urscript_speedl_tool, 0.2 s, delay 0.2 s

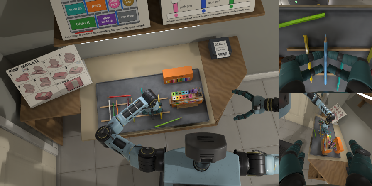R 327 1411 505, -87 45 20, -5 -49 87, 112, tips 19 -66 131, 19 66 131, -19 66 131, -19 -66 131. L -99 1704 589, 0 100 0, -99 0 -11, 7, tips 19 12 110, 19 -12 109, -19 -12 109, -19 12 109. Base. Camera 1729, -10 92 38, 99 10 0

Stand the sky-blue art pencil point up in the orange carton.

speedl(in_tool([0.000, 0.000, 0.000, 0.00, 0.00, 0.00]), a=5) # right
rq_move(0) # right
set_thumb([0.000, 0.000, 0.000]) # right
set_index([0.000, 0.000, 0.000]) # right
set_middle([0.000, 0.000, 0.000]) # right
set_ring([0.000, 0.000, 0.000]) # right
speedl(in_tool([-0.003, 0.001, 0.025, 0.00, 0.00, 0.00]), a=5) # left
rq_move(239) # left
set_thumb([0.000, 0.000, 0.000]) # left
set_index([0.000, 0.000, 0.000]) # left
set_middle([0.000, 0.000, 0.000]) # left
set_ring([0.000, 0.000, 0.000]) # left
set_base([0.000, 0.000, 0.00])
